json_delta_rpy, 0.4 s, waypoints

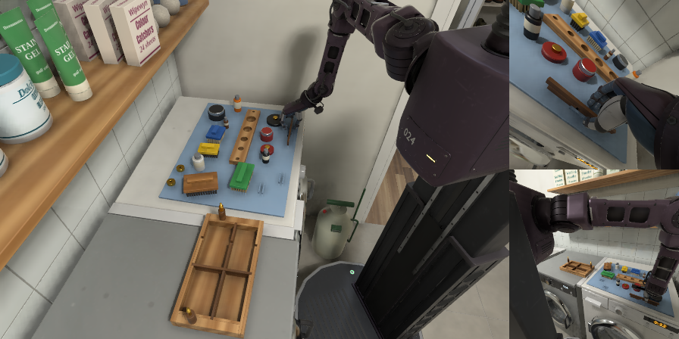R 149 -528 881, 0 -1 -100, 89 -45 0, 20, tips 12 23 104, 20 56 105, 6 56 105, -8 33 56, -18 33 50. Base. Camera 520 323 1603, -18 -67 -72, -96 27 -1

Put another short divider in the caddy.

{"arm": {"position": {"x": -0.1, "y": 0.6, "z": 0.2}, "grip": 0.17, "thumb": {"thumb_x": 0.0, "thumb_y": 5.0, "thumb_z": 0.0}, "index": {"index_x": 0.0, "index_y": -4.0, "index_z": 0.0}, "middle": {"middle_x": 0.0, "middle_y": -5.0, "middle_z": 0.0}, "little": {"little_x": 0.2, "little_y": 0.0, "little_z": 0.1}}, "base": {"forward": 0.1, "left": 0.0, "turn_left": 0.0}}
